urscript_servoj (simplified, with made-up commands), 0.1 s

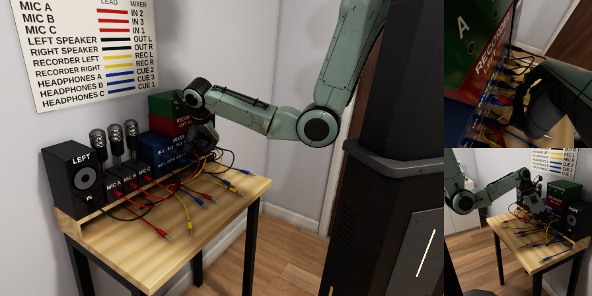R joints -51 4 100 -23 -95 112, 438 320 124, 9 42 -90, 52 -80 -31, 0, tips 22 46 129, 27 65 131, 8 54 76, -13 51 67. Torso joints 789. Base. Camera -465 469 539, 88 -25 -39, -27 -96 2
servoj([-0.8860, 0.0654, 1.7442, -0.4051, -1.6578, 1.9598])
rq_move(255)
set_thumb([0.022, 0.046, 0.129])
set_index([0.027, 0.065, 0.131])
set_middle([0.008, 0.054, 0.076])
set_ring([-0.013, 0.051, 0.067])
set_torso([0.789])
set_base([0.000, 0.000, 0.0000])

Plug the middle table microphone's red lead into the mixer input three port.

servoj([-0.9050, 0.0754, 1.7295, -0.4443, -1.6628, 1.9684])
set_thumb([0.024, 0.056, 0.124])
set_index([0.027, 0.054, 0.125])
set_middle([0.008, 0.054, 0.077])
set_ring([-0.014, 0.051, 0.067])
